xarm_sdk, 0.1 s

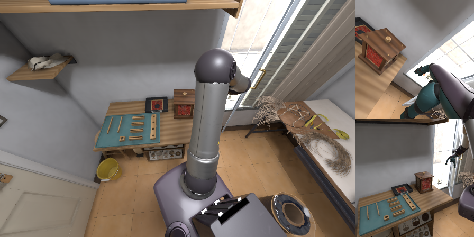R 405 -407 352, 1 0 -100, 94 -34 1, 96, tips 15 -12 123, 24 105 125, 6 106 125, -10 40 66, -22 39 59. Camera 8 117 912, 54 -28 -79, -46 -89 0
arm.set_servo_cartesian([404.5, -407.5, 351.9, 179.5, -0.1, 70.0])
arm.set_gripper_position(850)
arm.move_thumb(14.8, -12.4, 122.9)
arm.move_index(23.6, 105.0, 124.6)
arm.move_middle(6.0, 106.1, 125.3)
arm.move_ring(-9.8, 40.2, 65.9)
arm.move_little(-21.6, 38.7, 59.2)

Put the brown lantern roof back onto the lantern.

arm.set_servo_cartesian([399.3, -409.8, 352.1, 179.7, -0.1, 70.2])
arm.move_index(23.6, 105.8, 124.5)
arm.move_middle(6.0, 105.9, 125.2)
arm.move_ring(-9.8, 40.6, 65.8)
arm.move_little(-21.4, 38.7, 59.2)
